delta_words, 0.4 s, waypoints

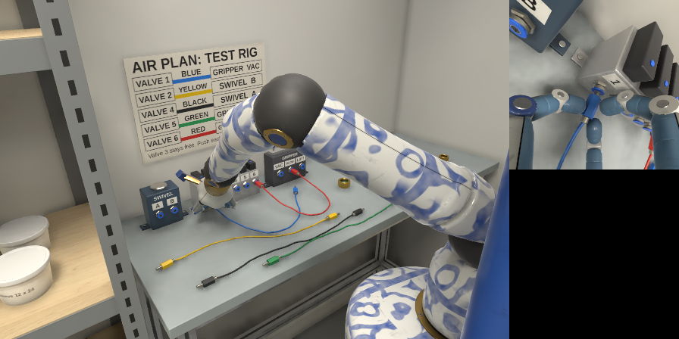R -143 484 870, -22 68 70, 76 -33 56, 20, tips 0 -19 133, 14 7 132, -16 9 133. Base. Camera 532, -2 41 91, 100 5 0

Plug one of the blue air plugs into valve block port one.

R right 1 down 3 near 8 tipaway 4 ccw 18 tipleft 2 open 1t500499500i501500501m500500500 B500500500
